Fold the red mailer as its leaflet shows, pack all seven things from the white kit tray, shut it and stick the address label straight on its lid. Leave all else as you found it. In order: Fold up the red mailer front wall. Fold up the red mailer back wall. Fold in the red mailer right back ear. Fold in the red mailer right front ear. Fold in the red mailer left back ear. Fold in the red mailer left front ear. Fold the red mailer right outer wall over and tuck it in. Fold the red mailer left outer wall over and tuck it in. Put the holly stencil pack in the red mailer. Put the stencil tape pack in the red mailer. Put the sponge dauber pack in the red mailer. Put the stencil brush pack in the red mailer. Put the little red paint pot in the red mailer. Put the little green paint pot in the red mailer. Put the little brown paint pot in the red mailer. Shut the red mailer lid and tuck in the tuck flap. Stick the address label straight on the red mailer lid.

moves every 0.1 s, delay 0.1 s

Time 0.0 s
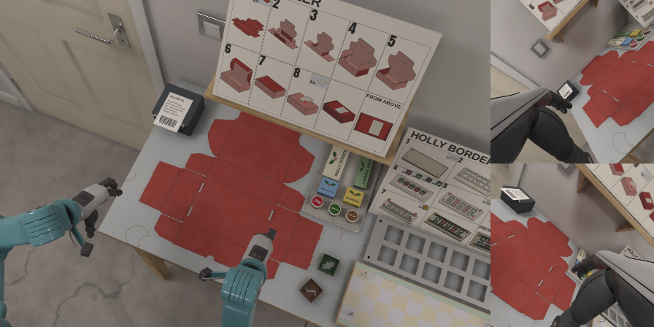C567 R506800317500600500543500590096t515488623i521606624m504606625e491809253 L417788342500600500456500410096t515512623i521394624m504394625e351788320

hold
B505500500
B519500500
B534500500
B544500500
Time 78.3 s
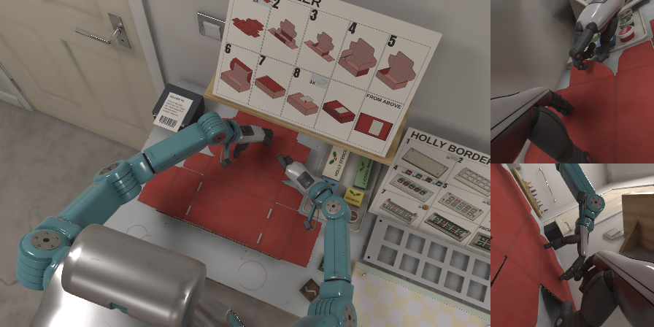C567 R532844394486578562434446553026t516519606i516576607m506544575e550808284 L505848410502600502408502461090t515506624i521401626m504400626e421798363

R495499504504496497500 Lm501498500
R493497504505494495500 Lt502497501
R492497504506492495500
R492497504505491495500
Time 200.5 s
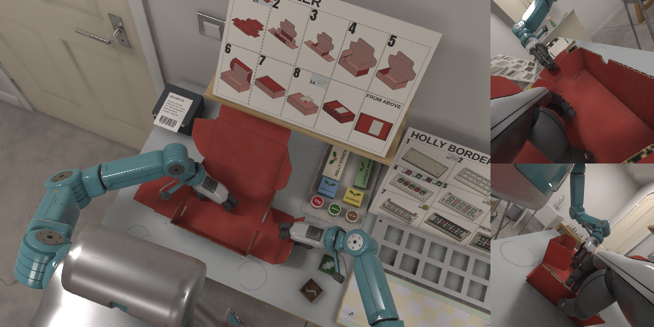C567 R530840339469594514414466539021t515528624i521566625m504564625e575788258 L479848367501600500406501535062t515495624i521417625m504419625e388804360

Rt500504500i500496500m500495500
Rt500504500i500496500m500495500
Rt499500500i500496500m500495500
Rt500499500i500496500m500495500
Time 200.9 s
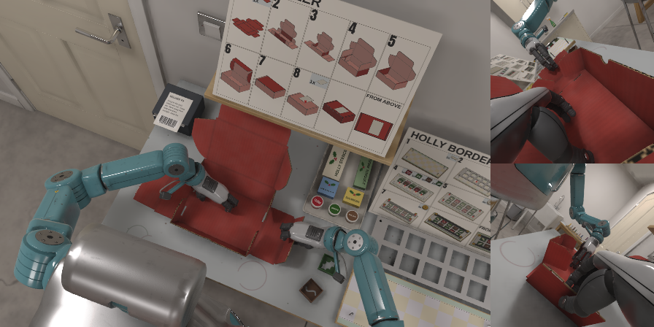C567 R530840339469594514414466539012t516532625i521561625m504558625e575788258 L479848367501600500406501535062t515495624i521417625m504419625e388804360

Ri500495500m500495500
Rt500499500i500495500m500495500
Ri500495500
Ri500495500
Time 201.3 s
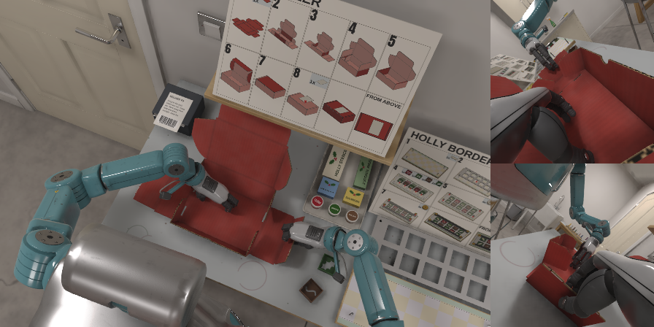C567 R530840339469594514414466539007t515531625i521555625m504552626e575788258 L479848367501600500406501535062t515495624i521417625m504419625e388804360

Rt500505499i500498499m500499499
Rt501516496i499493497m500495498
Rt500506500i500498500m499500500
Rt501508498i500495499m500497499
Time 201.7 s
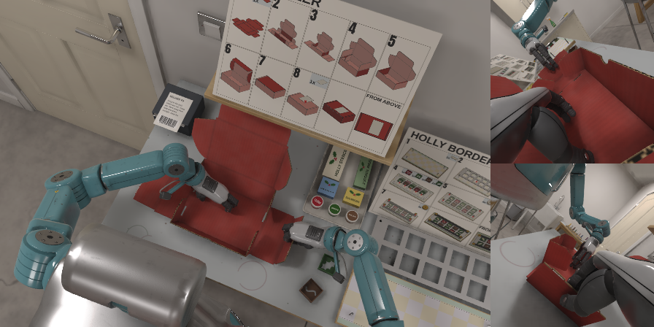C567 R530840339469594514414466539000t515536624i520550624m504550625e575788258 L479848367501600500406501535062t515495624i521417625m504419625e388804360

Rt502519492i499487494m501492495
Rt504529486i498481489m501489493
Ri499482490
Rt504528487i499481491m502489495
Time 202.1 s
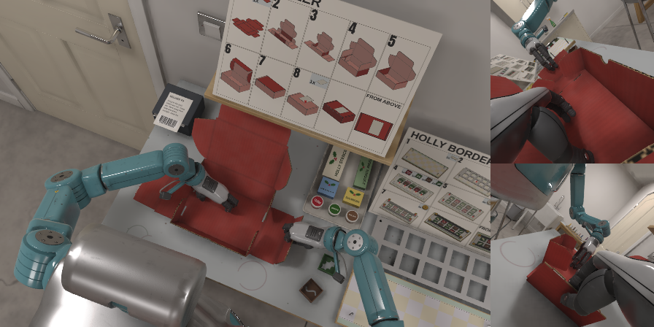C567 R530840339469594514414466539000t515537624i520549624m502549624e575788258 L479848367501600500406501535062t515495624i521417625m504419625e388804360

Rm503489495
Rt503528487
hold
hold
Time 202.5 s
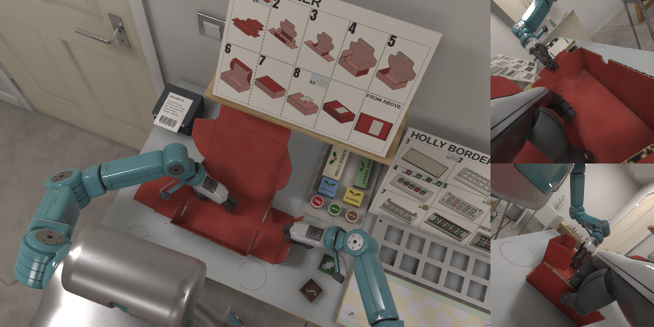C567 R530840339469594514414466539000t516537624i521548625m506549625e575788258 L479848367501600500406501535062t515495624i521417625m504419625e388804360

hold
hold
R500501500
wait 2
R499498500499500499500
R498496501499500497500
R496493502498499496500
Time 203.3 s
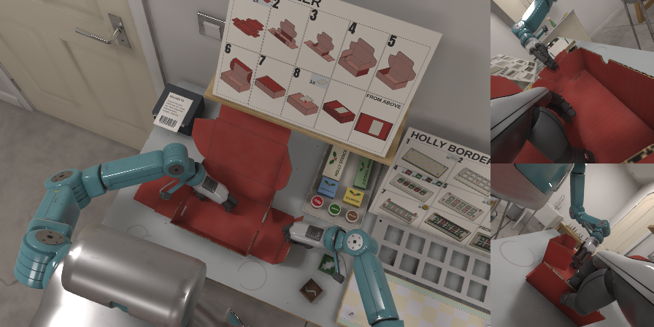C567 R530840339470594514414467539000t516537624i521548625m507549625e575788258 L479848367501600500406501535062t515495624i521417625m504419625e388804360

R495492502497499495500
R493490503497500493500
R492489503497500492500
R491488504496500492500
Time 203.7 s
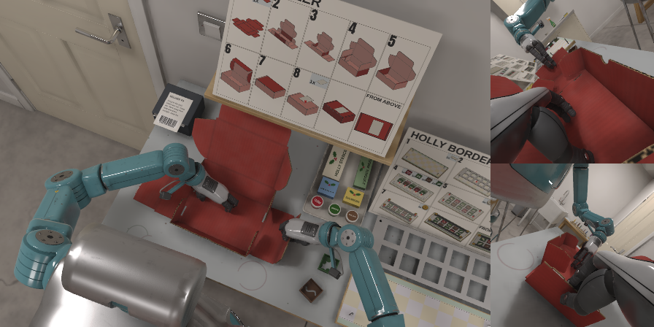C567 R528837340477597510412475539000t516536624i521548625m507549625e576786260 L479848367501600500406501535062t515495624i521417625m504419625e388804360

R490488505496500491500t504529486m498489493
R488488506496500491500
R486488507496500491500
R485488507495500491500e499492524
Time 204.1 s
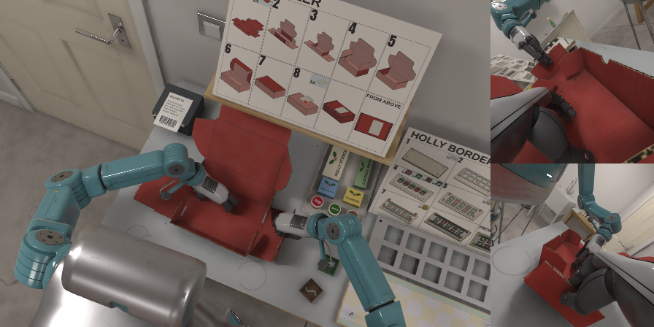C567 R525832342490599505409489540000t516537624i521548625m507548625e576783266 L479848367501600500406501535062t515495624i521417625m504419625e388804360

R485489508495500491500
R484491508496500491500
R485492508497500492500
R490495505498500495500t503528487m498488493
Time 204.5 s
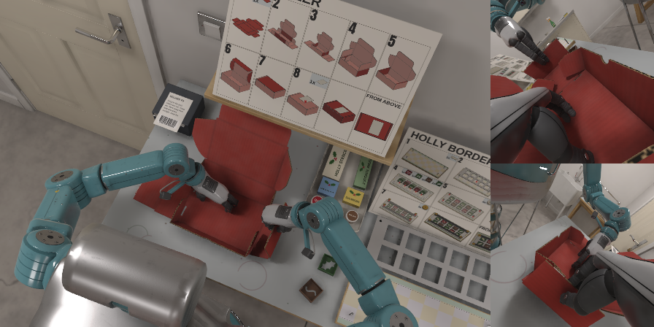C567 R519827344504600498409504541000t517537624i521549625m508549625e575780276 L479848367501600500406501535062t515495624i521417625m504419625e388805360

hold
hold
Rm502489494
hold
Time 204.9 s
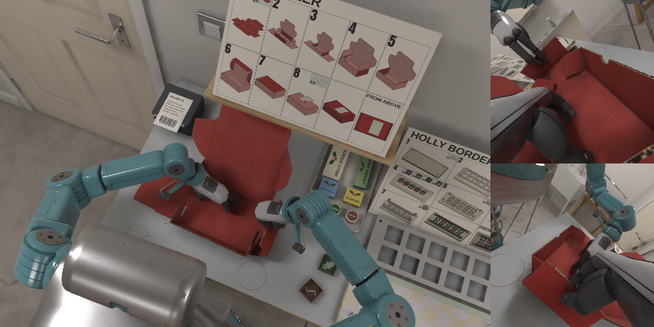C567 R517826345509600496409510540000t516537624i521548625m502549625e574780280 L479848367501600500406501535062t515495624i521417625m504419625e388805360

R497500503499500498500
R491498506498500495500
R485497508497500493500
R482497509497501493500
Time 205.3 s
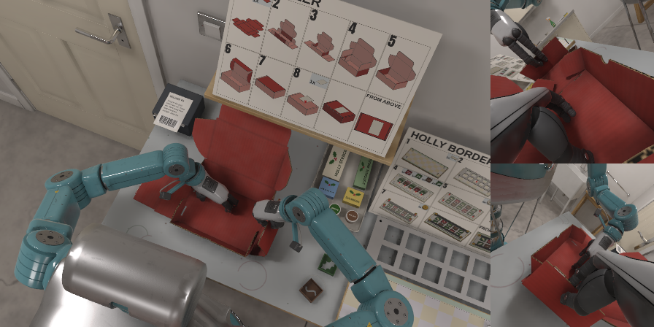C567 R515826346512599495409513540000t516537624i521548625m502548625e573779283 L479848367501600500406501535062t515495624i521417625m504419625e388805360

R481498510496500492500
R481500510496500492500
R481502510497500492500
R482504509497500492500
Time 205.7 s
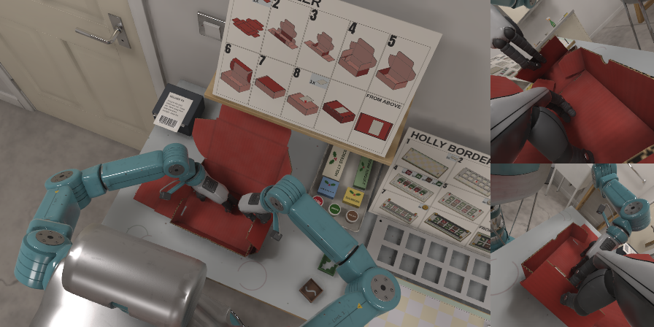C567 R508824349524596489412526539000t516536624i521548625m502548625e567778295 L479848367501600500406501535062t515495624i521417625m504419625e388805360

R485505508497500493500
R488505507497500495500
R491506506498500496500
R493505505499500497500
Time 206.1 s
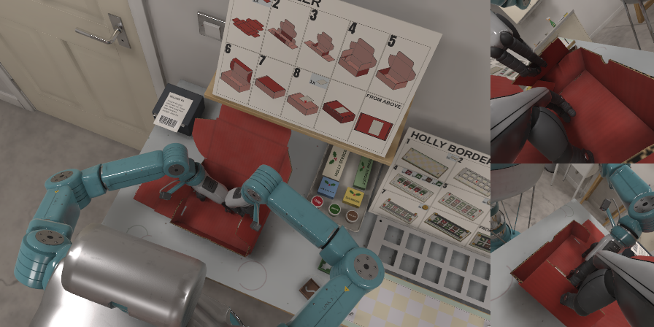C567 R502825352534593485415538538000t516536624i521548625m502548625e559777305 L479848367501600500406501535062t515495624i521417625m504419625e388805360

R495505503
R498504502500500500500t503529487i497481489m503489493
hold
hold
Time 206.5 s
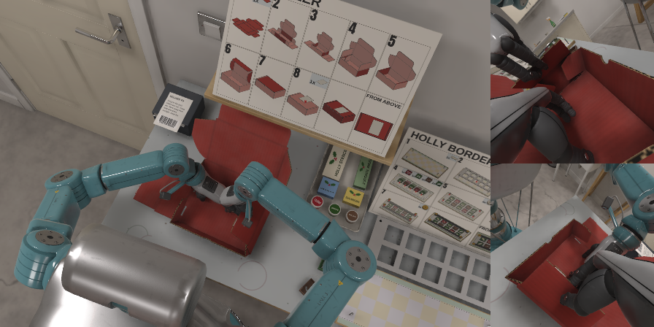C567 R500825353538591483417541537000t516536624i521548625m503548625e556777308 L479848367501600500406501535062t515495624i521417625m504419625e388805360

hold
hold
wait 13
Rt503528488m501488492
hold
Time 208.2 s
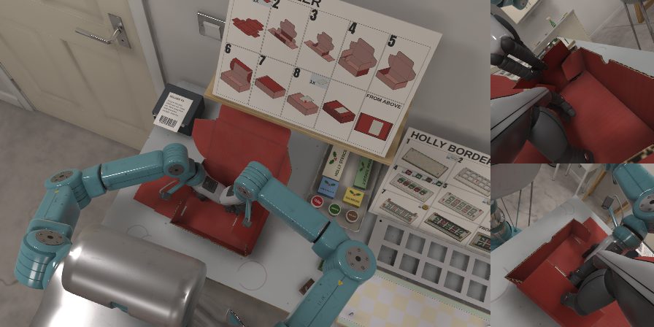C567 R500826353538591484417541537000t516536624i522548624m504548625e556777308 L479848367501600500406501535062t515495624i521417625m504419625e388805360

R502502500500500502500t502522492i498485493m501491494
R509500497502500505500t501508498i499495498m501496498
R517498493504500509500t500499500i501500500m500501500
R525499490505500512500t500499500i501501500m499501500
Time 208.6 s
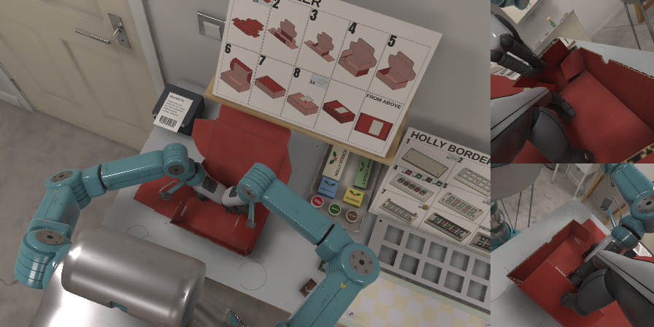C567 R501825352534593485415537538000t516535624i521549625m505549626e558777306 L479848367501600500406501535062t515495624i521417625m504419625e388805360

R529500488505500514500t500498500i500501500m500502500
R530502487506500514500i500502499m500502499
R527504488506500514500t500495500i500508500m500507500
R518504493506500514500t500489500i500514500m500515500e516503465
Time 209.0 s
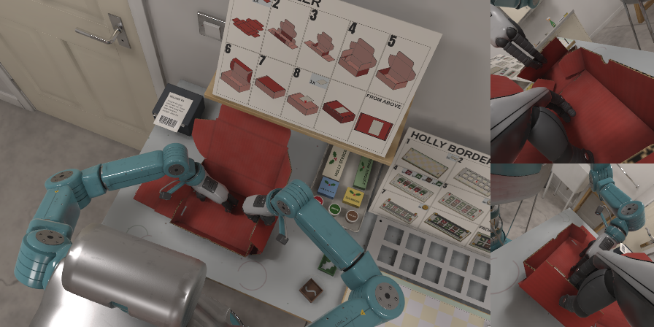C567 R512825347516599493410517540004t516533624i522551625m504552625e569779290 L479848367501600500406501535062t515495624i521417625m504419625e388805360

R510504498506500514500t500484500i500518501m500518500
R506504500506500514500t500483500i500519501m500519500
R505505500506500514500t500483500i500519500m500518500
R505505499506500514500t500483500i500519500m500519500
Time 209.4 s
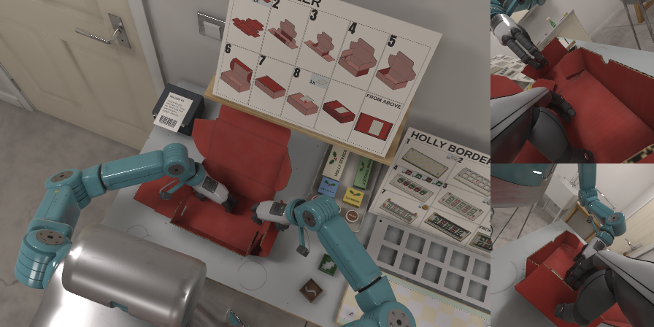C567 R515827346495600502409495541042t516516624i522573626m504573625e575782277 L479848367501600500406501535062t515495624i521417625m504419625e388805361

R506505499506500514500t500483500i499518500m500519500
R506505499506500514500t500482500i499517500m500518500
R507505498506500514500t500485499i500514500m500518500
R508506497507500514500i500509499
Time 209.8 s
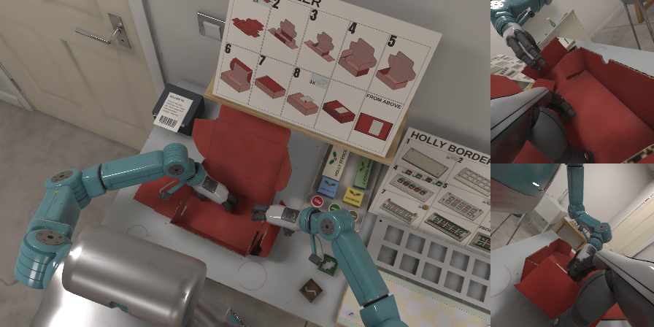C567 R517828346475596511412473539088t515493624i521596626m504596626e575786268 L479848367501600500406501535062t515495624i521417625m504419625e388805361

R508506497507500514500i500507498m500507499
R507507498506500514500
R505508499506500514500m500501500
R503510500507500515500
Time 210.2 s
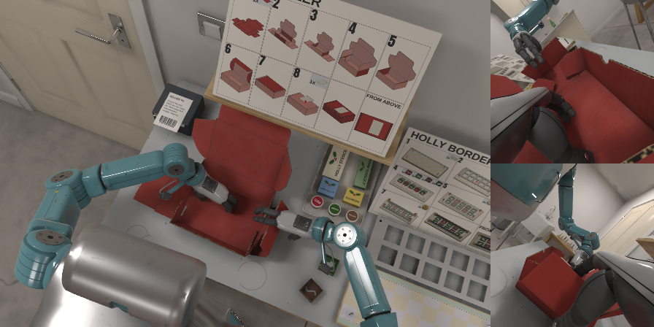C567 R519830345456588520420452536096t516488623i521601626m504606625e573791261 L479848367501600500406501535062t515495624i521417625m504419625e388805361

R501511500507500515500
R496512502506500514500
R493511504505500512500
R494507503503500507500
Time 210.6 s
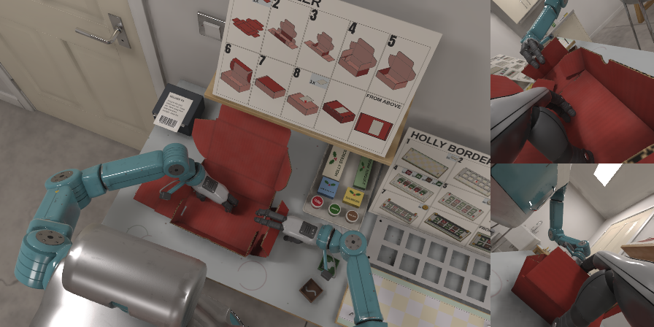C567 R518834345439574528432433530096t516488623i521602626m504606625e568799259 L479848367501600500406501535062t515495624i521417625m504419625e388805361

hold
R500501501
R500501501500500500500
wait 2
R501501500
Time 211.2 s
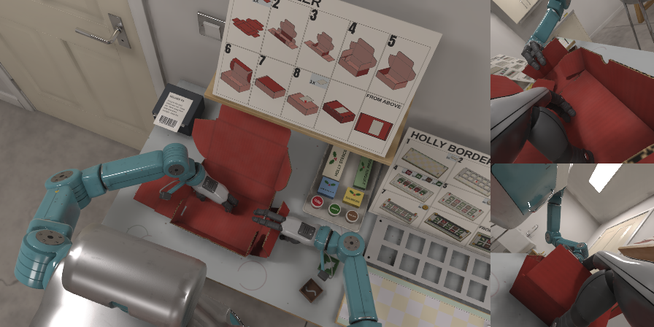C567 R516835346436571529435429529096t516488623i521602626m504606625e565803260 L479848367501600500406501535062t515495624i521417625m504419625e388805361

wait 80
L499505499
L499493499497499499500t500498501i500497501m500495501
L500479500495497497500t500507501i500492501m500487501
L500469501494495496500t500517500i500482500m500480500
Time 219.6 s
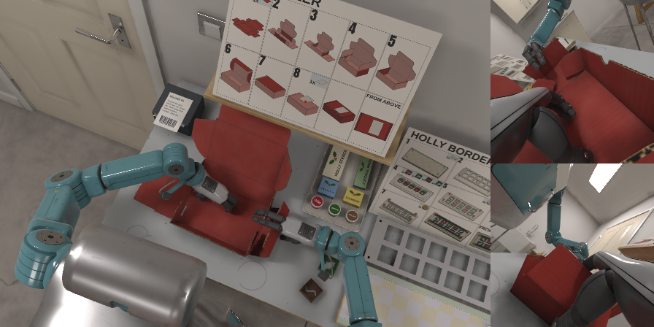C567 R516835346436571529435429529096t516488623i521603625m504606625e565803260 L479848366501600499406502535061t515492624i521416625m504416625e388805361

L498471501493494496500t501518499i500482499m500481500
L496475501490493495500t501511498i500487498m500488499
L495477502489492493500
L492479503488491493500
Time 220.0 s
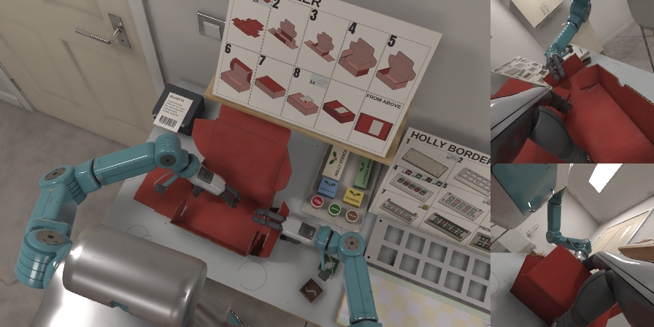C567 R516835346436571529435429529096t516488623i521603625m504606625e565803260 L478835366508599488404511526096t515511623i521396625m504395626e385803362

L490480502488490493500
L488482502488490493500
L488485502488491493500
L488488502487491493500
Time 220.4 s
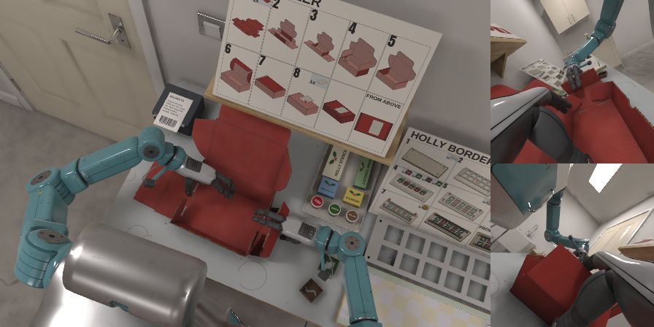C567 R516835346436571529435429529096t516488623i521604625m504606625e565803260 L475826367521594474403524509096t515512623i521394624m504394625e377802359

L489491502487491493500e480499489
L490494502488491493500
L491497502488491493500
L492499501488490493500
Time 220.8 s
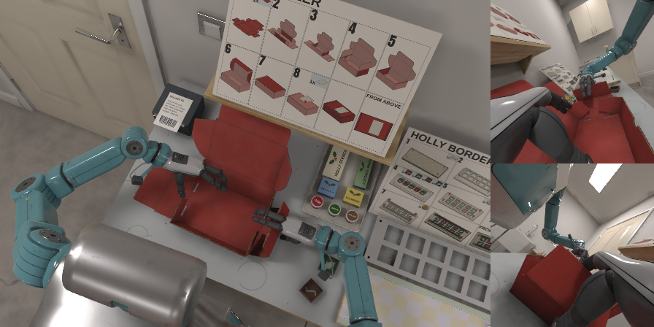C567 R516835346436571529435429529096t516488623i521604625m504606625e565802260 L471822367535585461406534491096t515512623i521394624m504394625e369802355

L493500502488490493500
L492500502488491493500
L492500502488491493500
L493500501488491493500
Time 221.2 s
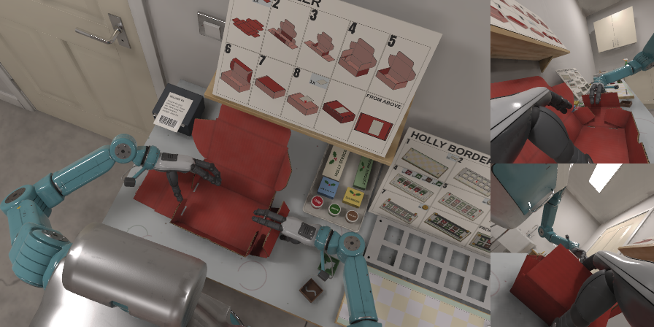C567 R516835346436571529435429529096t516488623i521604625m504606625e565802260 L468821368549573453413540472096t515512623i521394624m504394625e363804348

L493501501488491493500
L493501501488491493500
L493501501488490493500
L493501501488490494500
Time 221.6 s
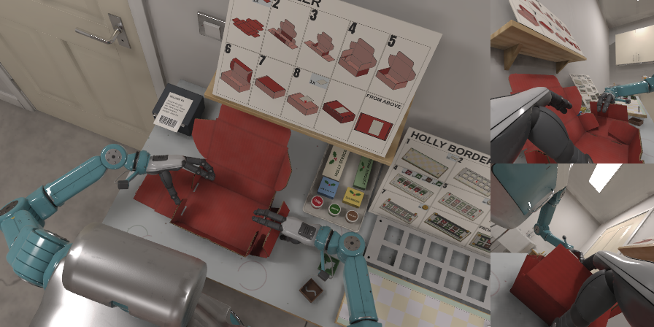C567 R516835346436571529435429529096t516488623i521604625m504606625e565802260 L465820368563559449422542453096t515512623i521394624m504394625e359807340

L494501501488491494500
L495501501488491493500
L495502501488491493500
L494504500488491493500
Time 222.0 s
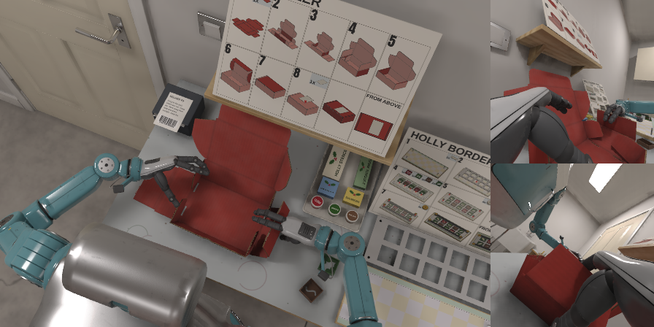C567 R516835346436571529435429529096t516488623i521604625m504606625e565802260 L463820369575543450434539436096t515512623i521394624m504394625e357810332

L495506499488491493500
L496509499488490493500
L496510500488490493500
L496512499488491493500
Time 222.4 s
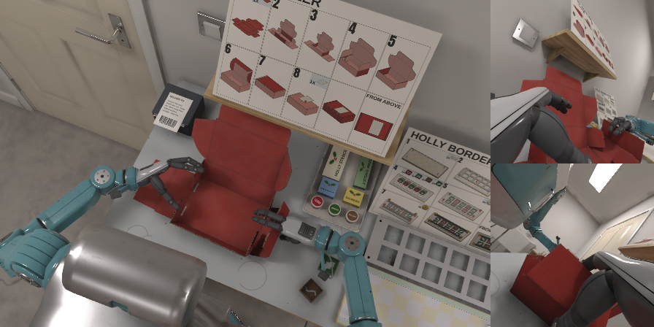C567 R516835346436571529435429529096t516488623i521604625m504606625e565802260 L461821369585526455448533421096t515512623i521394624m504394625e358814322

L496513499489492494500
L498509499493494496500
hold
hold
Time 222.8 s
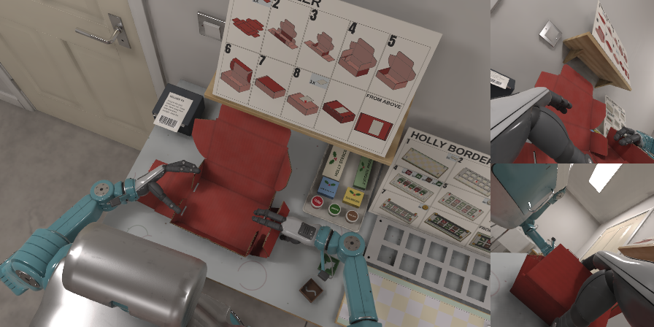C567 R516835346436571529435429529096t516488623i521604625m504606625e565802260 L460825369592513462460524412096t515512623i521394624m504394625e361818312

hold
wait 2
L500499500
hold
hold
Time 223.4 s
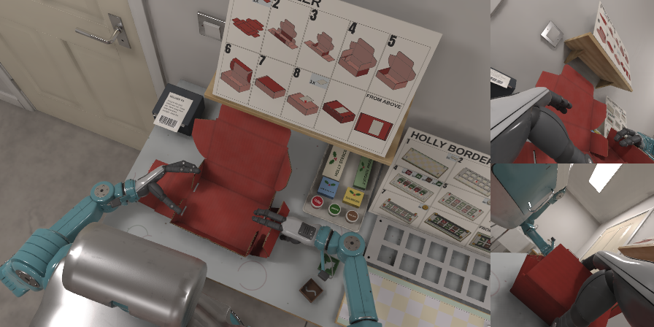C567 R516835346436571529435429529096t516488623i521604625m504606625e565802260 L460825369592512462461524411096t515512623i521394624m504394625e361818312

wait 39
L500506499
L500511499501501499500
L501509501
L502504504500500500500
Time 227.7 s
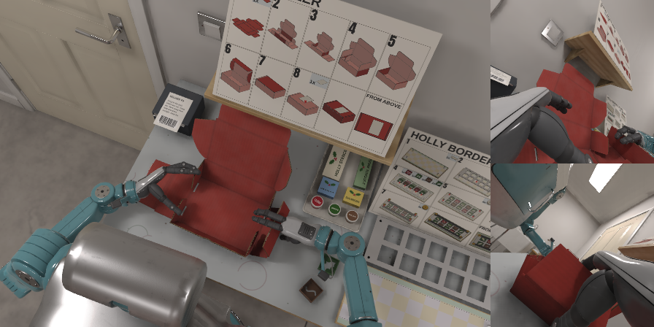C567 R516835346436571529435429529096t516488623i521604625m504606625e565802260 L460828369592512462460525412096t515512623i521394624m504394625e363819311

L503503507
L503503508
L504503509t499500500
L504503509
